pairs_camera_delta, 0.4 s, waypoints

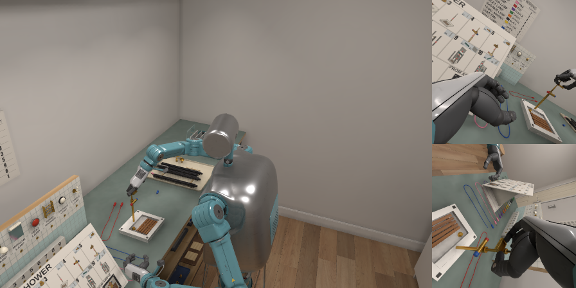R -401 232 1513, -47 68 57, -36 44 -82, 15, tips 18 25 107, 17 66 108, 6 44 68. L -314 462 1285, -5 -21 98, 100 3 6, 31, tips 15 -23 125, 21 -70 125, 4 -70 125. Base. Camera 1125, 6 -89 -46

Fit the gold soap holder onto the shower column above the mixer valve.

R: position x=+0 y=+7 z=+4 grip=-3 thumb thumb_x=+0 thumb_y=+1 thumb_z=-1 index index_x=+0 index_y=-4 index_z=-1 middle middle_x=+0 middle_y=+0 middle_z=+0 | L: grip=-1 thumb thumb_x=+0 thumb_y=+0 thumb_z=+0 index index_x=+0 index_y=+0 index_z=+0 middle middle_x=+0 middle_y=+0 middle_z=+0 | base forward=+0 left=+0 turn_left=+0.0
